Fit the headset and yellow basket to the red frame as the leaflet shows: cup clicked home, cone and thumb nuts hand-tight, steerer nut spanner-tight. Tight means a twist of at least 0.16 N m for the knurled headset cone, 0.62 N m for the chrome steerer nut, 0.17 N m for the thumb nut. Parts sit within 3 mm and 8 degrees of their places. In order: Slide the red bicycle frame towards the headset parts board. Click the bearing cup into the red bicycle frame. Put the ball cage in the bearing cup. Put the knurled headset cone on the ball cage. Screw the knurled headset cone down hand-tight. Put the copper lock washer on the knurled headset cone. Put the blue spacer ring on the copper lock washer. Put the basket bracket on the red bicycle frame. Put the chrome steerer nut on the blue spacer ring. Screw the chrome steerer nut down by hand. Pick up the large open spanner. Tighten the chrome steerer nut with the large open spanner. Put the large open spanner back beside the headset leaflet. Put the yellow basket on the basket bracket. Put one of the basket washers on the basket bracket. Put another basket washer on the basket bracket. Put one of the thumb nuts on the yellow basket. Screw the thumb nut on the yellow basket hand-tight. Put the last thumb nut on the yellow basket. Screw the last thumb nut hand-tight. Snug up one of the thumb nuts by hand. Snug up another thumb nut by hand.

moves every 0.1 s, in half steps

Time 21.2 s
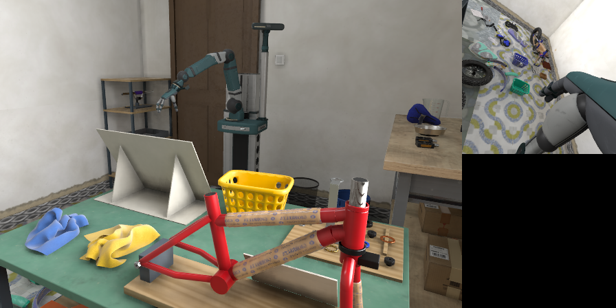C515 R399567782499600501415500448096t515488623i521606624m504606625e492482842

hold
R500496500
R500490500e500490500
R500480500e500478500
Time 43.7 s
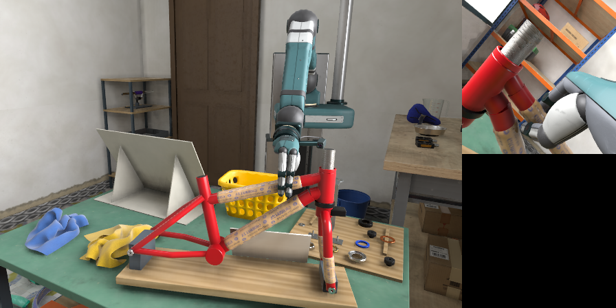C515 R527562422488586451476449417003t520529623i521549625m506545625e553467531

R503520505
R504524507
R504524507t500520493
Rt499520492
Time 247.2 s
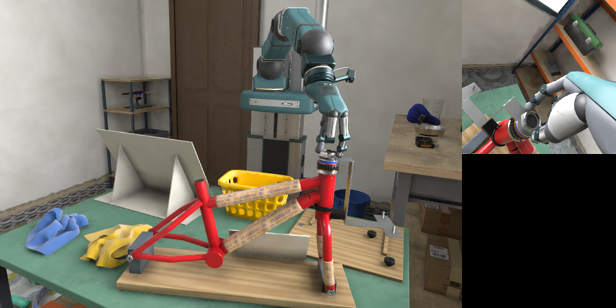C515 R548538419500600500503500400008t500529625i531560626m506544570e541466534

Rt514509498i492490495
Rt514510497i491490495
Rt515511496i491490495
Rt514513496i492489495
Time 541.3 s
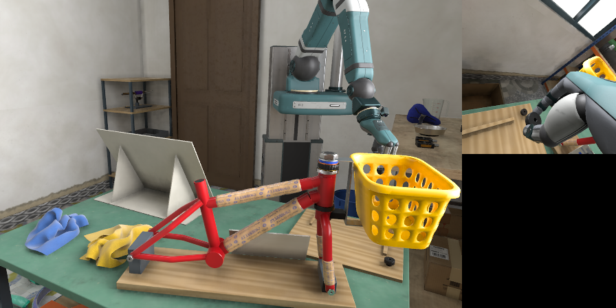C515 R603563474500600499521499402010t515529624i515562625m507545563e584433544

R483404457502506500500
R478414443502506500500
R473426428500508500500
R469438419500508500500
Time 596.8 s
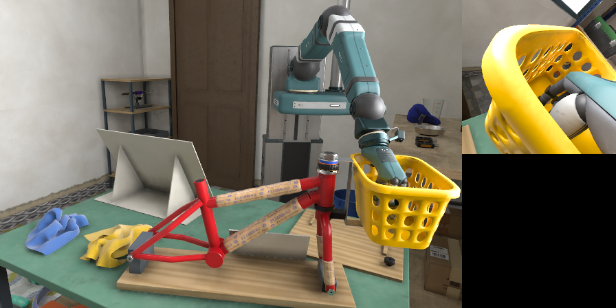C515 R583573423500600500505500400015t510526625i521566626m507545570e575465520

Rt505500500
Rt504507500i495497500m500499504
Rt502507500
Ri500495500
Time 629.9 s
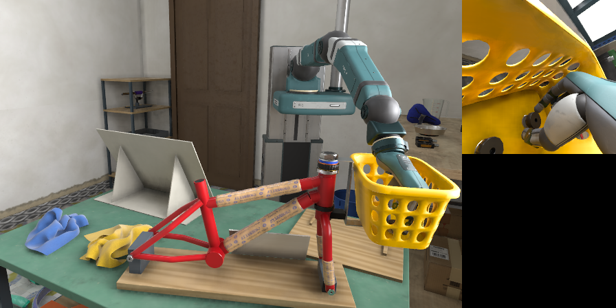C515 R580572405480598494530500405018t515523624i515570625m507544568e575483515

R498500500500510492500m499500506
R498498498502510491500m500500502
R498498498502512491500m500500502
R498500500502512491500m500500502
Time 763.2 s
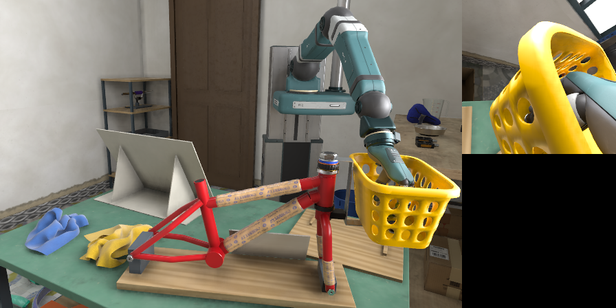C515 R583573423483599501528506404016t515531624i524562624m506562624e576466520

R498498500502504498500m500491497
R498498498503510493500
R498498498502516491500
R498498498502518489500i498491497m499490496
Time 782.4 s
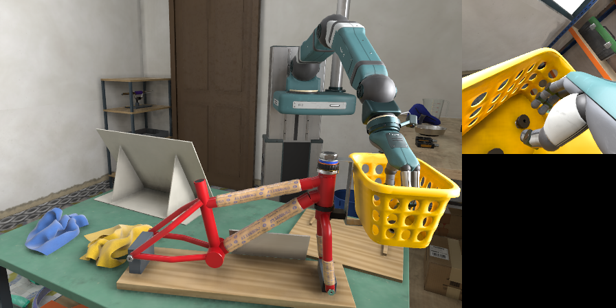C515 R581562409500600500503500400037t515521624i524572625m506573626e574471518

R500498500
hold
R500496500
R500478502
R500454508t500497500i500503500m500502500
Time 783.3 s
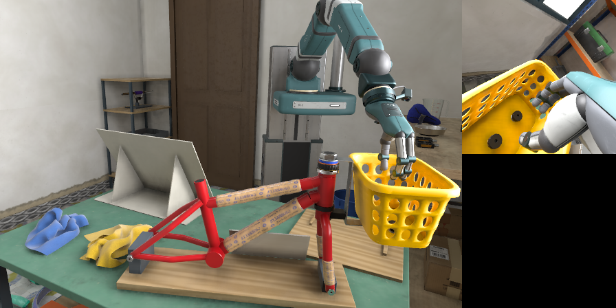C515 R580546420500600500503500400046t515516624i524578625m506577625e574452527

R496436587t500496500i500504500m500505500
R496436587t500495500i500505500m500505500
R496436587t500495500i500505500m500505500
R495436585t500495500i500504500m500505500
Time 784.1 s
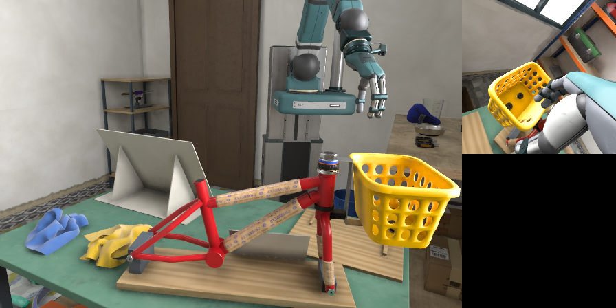C515 R579521454500600499502499400067t515506624i524588625m506588625e572422558

R499484523
R499494506502500500500
R500500500
hold
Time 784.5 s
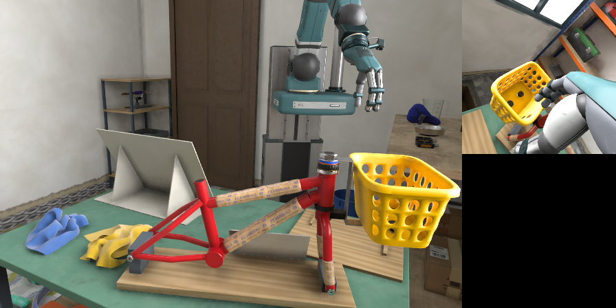C515 R579519457500600500502500400069t515505624i524589625m506589625e572421561

hold
hold
hold
hold
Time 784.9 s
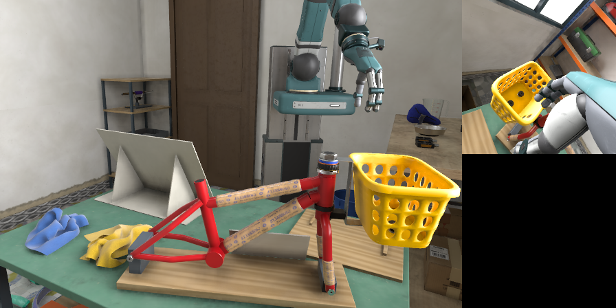C515 R579519457500600500502500400069t515505624i524589625m506589625e572421561

hold
hold
hold
hold
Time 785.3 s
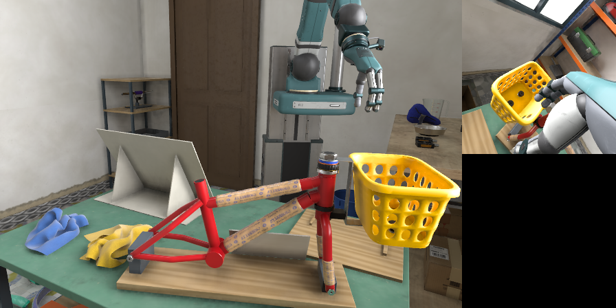C515 R579519457500600500502500400069t515505624i524589625m506589625e572421561

done
